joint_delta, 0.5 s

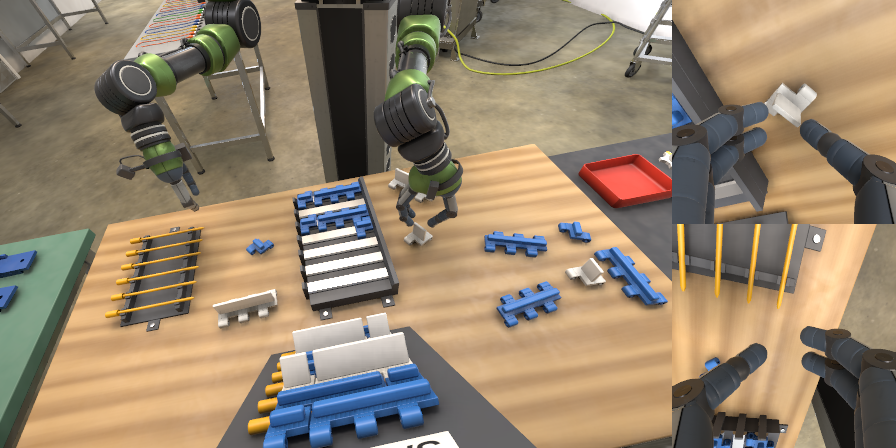R joints 0 -6 105 26 -74 131, 458 -182 122, -6 -7 -100, -68 -73 9, 27, tips 0 -22 145, 12 21 146, -12 21 146. L joints 7 -18 107 -35 -87 -93, 343 304 77, 1 -8 -100, -4 100 -9, 26, tips 0 22 145, 12 -21 147, -12 -21 147. Torso joints 793. Base. Camera 778 328 576, -57 -29 -77, -35 93 -10

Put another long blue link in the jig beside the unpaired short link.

R500500500500500500499t500500500i500499499m500499499 L609535466509413617499t500500500i500500500m500500500 B500500500
